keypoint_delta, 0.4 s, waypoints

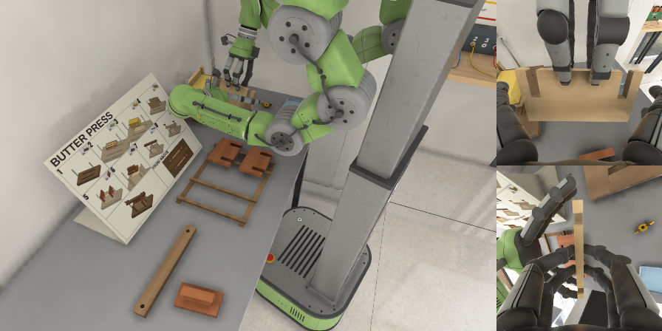R -41 625 937, -25 89 -37, 50 45 74, 5, tips 18 -10 145, 18 11 146, -18 11 146, -18 -10 146. L -50 661 926, 50 45 74, 83 1 -56, 126, tips 18 101 127, 18 -102 129, -18 -102 129, -18 103 128. Base. Camera 819, 0 74 68, 100 0 0

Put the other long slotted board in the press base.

R510499526501503505497498497t500528482i500457467m500458468r500543467 L493491487t500500500i500501500m500500500r500499500
